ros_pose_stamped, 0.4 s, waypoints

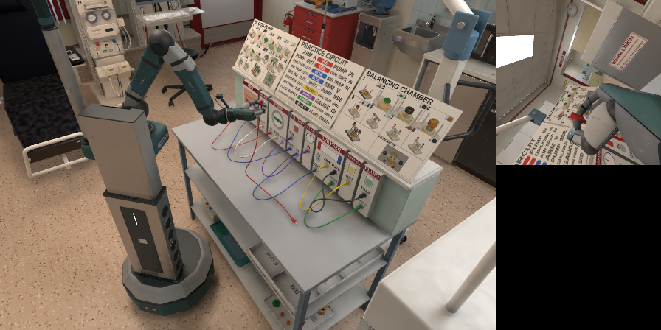R 159 -557 1302, 68 -68 28, -69 -72 -6, 1, tips 18 35 106, 18 56 108, 7 46 63. Base. Camera -1048 -768 1978, 75 18 -64, 23 -97 0
pose: {position: {x: 0.1593, y: -0.5570, z: 1.3025}, orientation: {x: 0.544, y: -0.248, z: 0.750, w: 0.283}}
gripper: {position: 0.0009}
thumb: {thumb_x: 0.0177, thumb_y: 0.0351, thumb_z: 0.1055}
index: {index_x: 0.0185, index_y: 0.0563, index_z: 0.1081}
middle: {middle_x: 0.0066, middle_y: 0.0456, middle_z: 0.0627}
base: {forward: 0.0000, left: 0.0000, turn_left: 0.000}

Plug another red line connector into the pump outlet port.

pose: {position: {x: 0.2443, y: -0.5172, z: 1.1882}, orientation: {x: 0.667, y: -0.250, z: 0.675, w: 0.194}}
gripper: {position: 0.0000}
thumb: {thumb_x: 0.0205, thumb_y: 0.0539, thumb_z: 0.0946}
index: {index_x: 0.0227, index_y: 0.0375, index_z: 0.0954}
